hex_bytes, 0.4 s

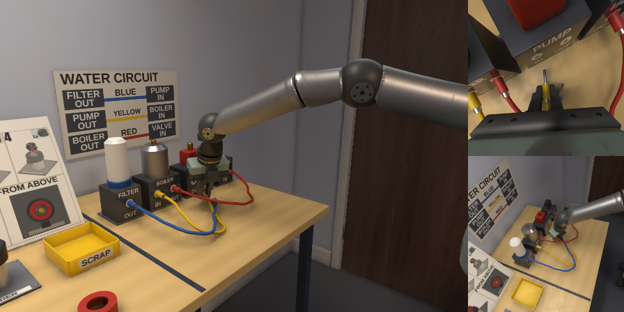R -88 355 888, -15 93 32, 90 0 43, 14. Camera 386, 0 26 97, 100 0 0

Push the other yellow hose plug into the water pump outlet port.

87CA5A73F92C7EB4E5FF3
